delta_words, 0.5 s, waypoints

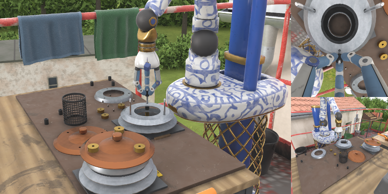R 8 441 1199, 1 100 -1, -87 1 50, 9, tips 0 -12 146, 10 6 146, -11 6 146. Base. Camera 1361, 0 36 93, 100 0 0

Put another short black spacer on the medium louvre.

R down 28 tipaway 0 open 3t500499500i501501500m498501500 B500500500
